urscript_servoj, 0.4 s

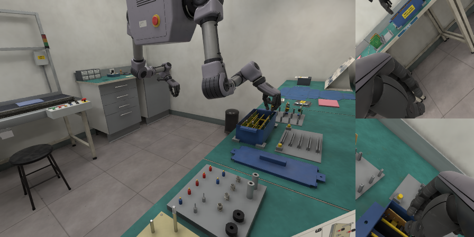R joints -19 14 113 -25 -92 87, 301 -441 116, 1 -3 -100, 11 -99 3, 8, tips 15 35 124, 21 59 125, 5 58 126, -11 40 66, -27 38 60. L joints 8 26 86 68 -96 -95, 407 324 72, 5 -9 -99, 10 99 -9, 8, tips 15 -35 124, 21 -58 125, 5 -58 125, -11 -40 66, -27 -38 59. Torso joints 584. Base. Camera -670 -659 427, 69 62 -36, 65 -76 -6
servoj([-0.3253, 0.2474, 1.9667, -0.4385, -1.6077, 1.5269]) # right
rq_move(233) # right
set_thumb([0.015, 0.035, 0.124]) # right
set_index([0.021, 0.059, 0.125]) # right
set_middle([0.005, 0.058, 0.126]) # right
set_ring([-0.011, 0.040, 0.066]) # right
set_little([-0.027, 0.038, 0.060]) # right
servoj([0.1403, 0.4548, 1.4940, 1.1897, -1.6705, -1.6587]) # left
rq_move(234) # left
set_thumb([0.015, -0.035, 0.124]) # left
set_index([0.021, -0.058, 0.125]) # left
set_middle([0.005, -0.058, 0.125]) # left
set_ring([-0.011, -0.040, 0.066]) # left
set_little([-0.027, -0.038, 0.059]) # left
set_torso([0.584])
set_base([0.000, 0.000, 0.0000])

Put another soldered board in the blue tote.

servoj([-0.0714, 0.2899, 1.7206, -0.3885, -1.5866, 1.4777]) # right
rq_move(229) # right
set_index([0.021, 0.058, 0.125]) # right
set_ring([-0.012, 0.040, 0.065]) # right
servoj([0.1421, 0.4549, 1.4918, 1.1901, -1.6713, -1.6592]) # left
set_thumb([0.015, -0.036, 0.124]) # left
set_index([0.021, -0.059, 0.125]) # left
set_little([-0.028, -0.038, 0.059]) # left
set_base([0.000, 0.000, -0.0002])
